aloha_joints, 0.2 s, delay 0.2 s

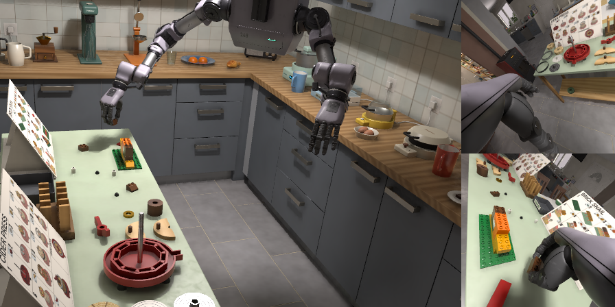R joints -30 55 105 33 -34 25, 370 -509 961, 0 0 -100, 100 -3 0, 25, tips 14 28 124, 22 67 125, 5 68 125, -12 42 56, -28 39 51. L joints 31 27 97 27 -90 3, 593 425 1179, 0 0 -100, -100 0 0, 96, tips 15 12 123, 26 -105 124, 5 -106 125, -16 -106 122, -40 -102 103. Torso joints 794. Base. Camera 2008 699 1730, -85 -34 -40, -41 91 10
[0.533, 0.476, 1.693, 0.472, -1.566, 0.056, 1.00, 0.015, 0.012, 0.123, 0.026, -0.105, 0.124, 0.005, -0.106, 0.125, -0.016, -0.106, 0.122, -0.040, -0.102, 0.103, -0.527, 0.957, 1.828, 0.584, -0.591, 0.440, 0.26, 0.014, 0.028, 0.124, 0.022, 0.067, 0.125, 0.005, 0.068, 0.125, -0.012, 0.042, 0.056, -0.028, 0.039, 0.051, 0.794, 0.000, 0.000, 0.000]

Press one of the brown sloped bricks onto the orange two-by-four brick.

[0.533, 0.475, 1.692, 0.472, -1.567, 0.056, 1.00, 0.015, 0.012, 0.123, 0.026, -0.105, 0.124, 0.005, -0.106, 0.125, -0.016, -0.106, 0.122, -0.040, -0.102, 0.103, -0.323, 0.618, 1.888, 0.205, -0.971, 0.668, 0.11, 0.021, 0.067, 0.105, 0.020, 0.045, 0.117, 0.005, 0.046, 0.116, -0.012, 0.042, 0.056, -0.027, 0.039, 0.051, 0.794, 0.000, 0.000, 0.000]
